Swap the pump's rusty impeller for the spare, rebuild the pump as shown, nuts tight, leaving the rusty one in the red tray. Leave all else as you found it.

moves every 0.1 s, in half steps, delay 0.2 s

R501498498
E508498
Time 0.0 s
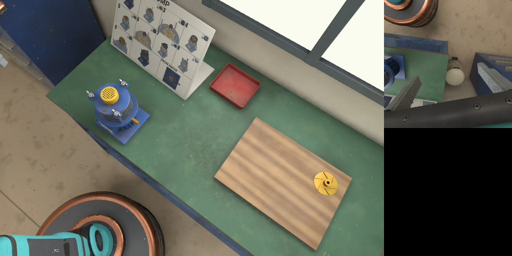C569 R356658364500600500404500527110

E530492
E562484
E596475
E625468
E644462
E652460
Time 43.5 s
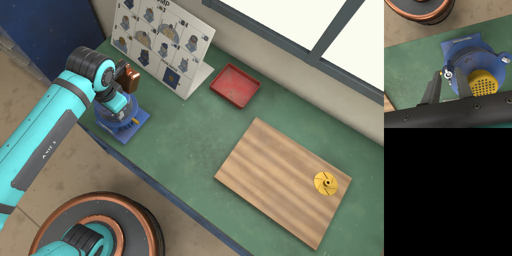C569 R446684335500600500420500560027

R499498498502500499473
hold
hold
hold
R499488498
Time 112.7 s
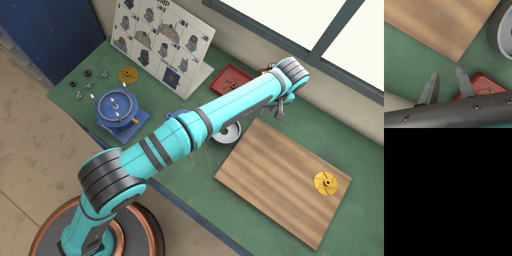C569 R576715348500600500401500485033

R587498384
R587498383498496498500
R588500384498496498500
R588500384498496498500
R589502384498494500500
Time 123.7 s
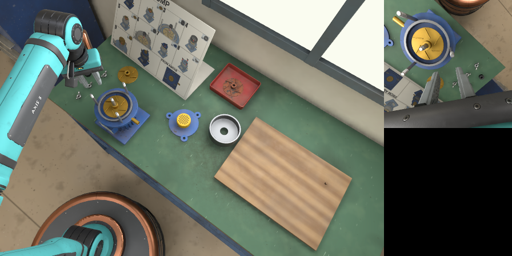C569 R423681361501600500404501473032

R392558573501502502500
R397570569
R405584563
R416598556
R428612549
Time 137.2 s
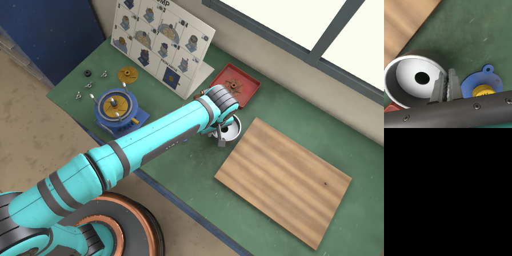C569 R522719332499600500407499463006

R487426499501490498500
R471390501502484496500
R454376502501482498500
R430376504501480498500
R410384503500480500500
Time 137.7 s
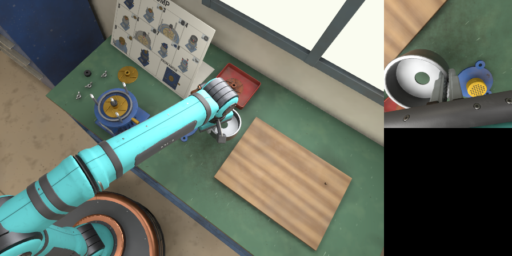C569 R519705332500600500410500456006

R391398506501478498500
R378414505500478500500
R369428508502478501500
R364440508502480501500
R358450509502480501500
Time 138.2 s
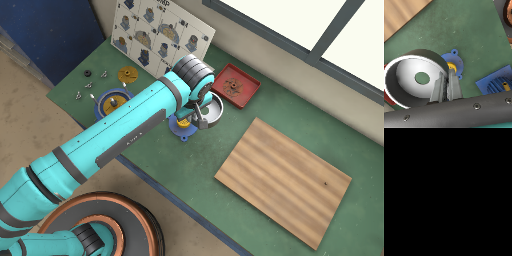C569 R498686333501600500418500443006

R355458508501480498500
R353466507501478498500
R352472507501478498500
R352478508502478501500
R352482509501480501500
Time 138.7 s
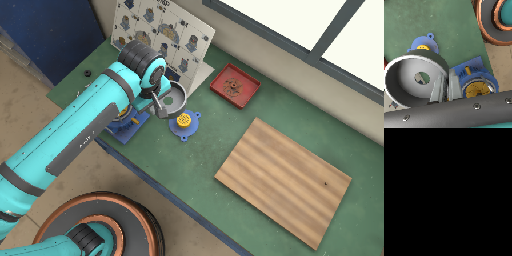C569 R473678335501600500426501433006

R350486509501480501500
R353490507501480501500
R369492507501480501500
R390494507501484502500
R428498503
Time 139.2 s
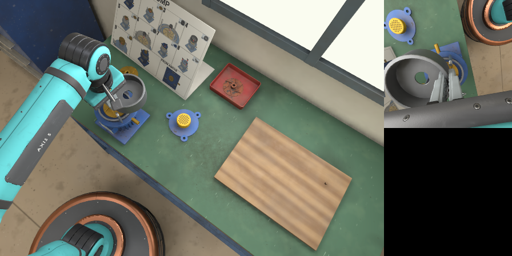C569 R443675337501600500436501423006

R461498502
hold
hold
hold
hold
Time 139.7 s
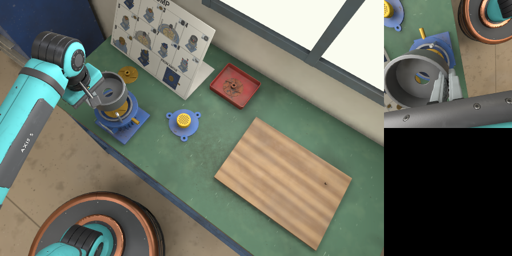C569 R432675338500600500441500419006

hold
hold
R502498499
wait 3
R498508497
R498522497
R498536497
R499544498
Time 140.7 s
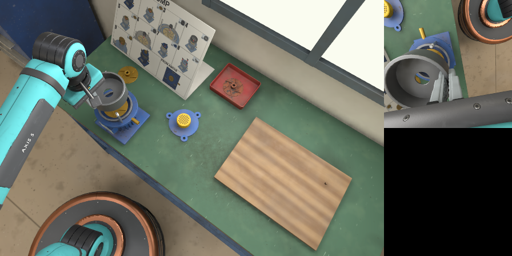C569 R432677338500600500441500419006

R499554498
R500560497
R500562497
R500556497
R499536498
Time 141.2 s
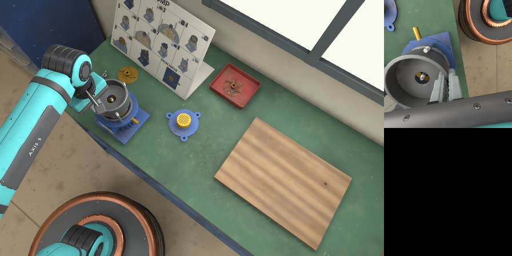C569 R432689338500600500441500419006

R499518498
hold
hold
hold
R499500498500498500516
hold
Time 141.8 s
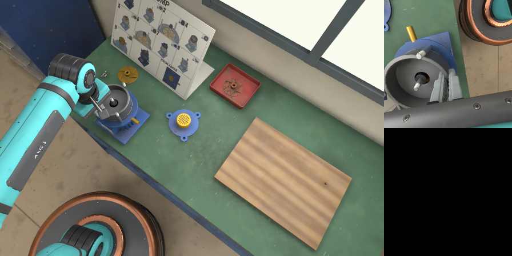C569 R432693338500600500441500419006

hold
hold
R500484497
R500456497
R501434512
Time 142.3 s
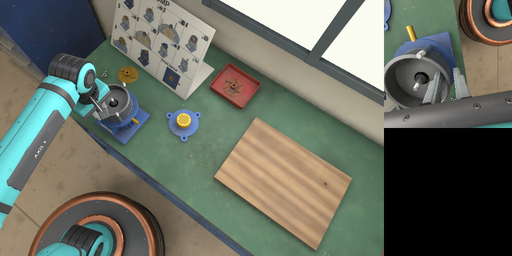C569 R432694338500600500441500419022

R504422536
R510438572
R513464604
R515492627500498500511
R517512636
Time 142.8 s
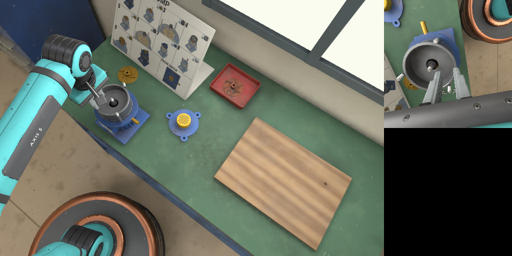C569 R433681347500600500441500419022

R516528639
R517540635
R517552630502498499500
R517564625
R515578614502496499500
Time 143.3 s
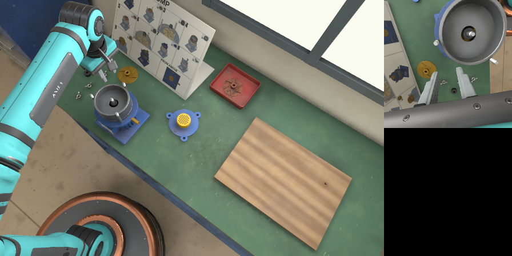C569 R436686372500600500442500418033

R512594604
R510608588
R509620569501498502500
R507620549
R505610528
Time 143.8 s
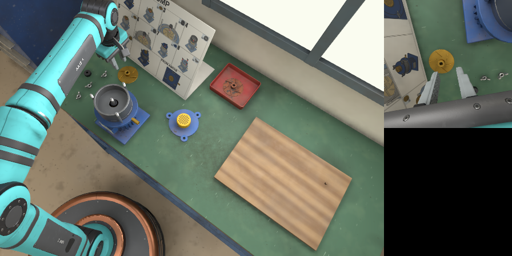C569 R439706395501600500444500417033

R502582513502498499500
R501548504
hold
hold
hold
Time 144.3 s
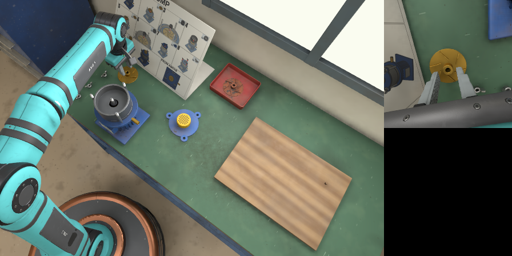C569 R440722399500600500445500417033

hold
R501516497
R501534497
R501534497
R499522498
hold
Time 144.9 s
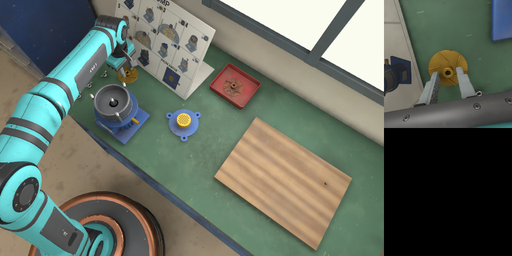C569 R440725399501600500445500417033

hold
hold
R500498500500500500467
hold
hold
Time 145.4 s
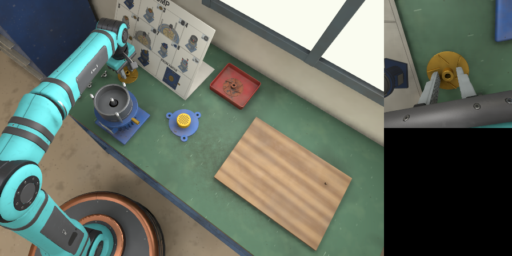C569 R440727399501600500445500417022

hold
R501484497
R501462497
R501452497
hold
R499478498
hold
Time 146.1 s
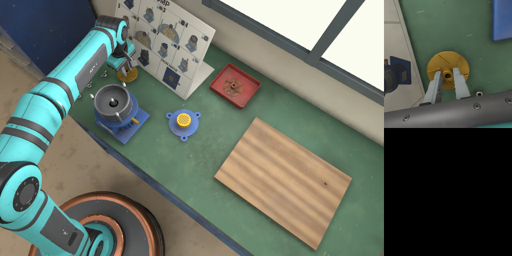C569 R440723399501600500445500417022

hold
hold
R499462496
R499426491500498500500
R500388478501496502500
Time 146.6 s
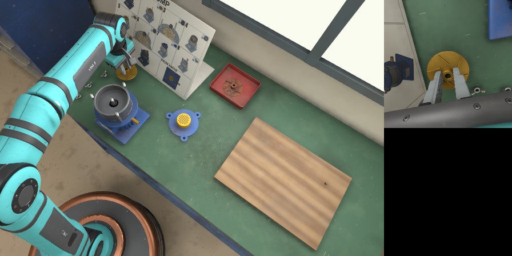C569 R440721399501600500445500417022

R500370467
R500366448500496500500
R499368432500496500500
R498380411
R500392394500496500500
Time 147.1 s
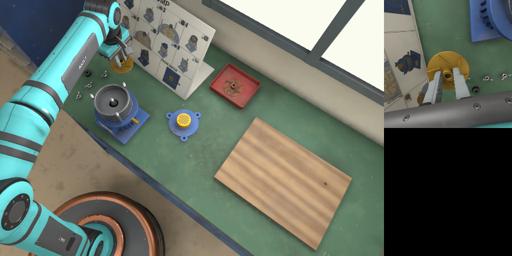C569 R440697392500600500447500415022

R499410381500496500500
R499428369500494500500
R500446360
R499462357497496499500
R499482371497496499500
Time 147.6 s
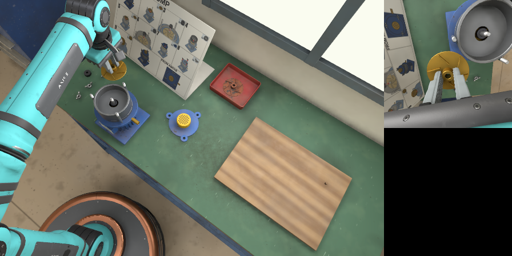C569 R439680369500600501450501414022

R498500393
R498506432
R500504463
R499500487500500500500
hold
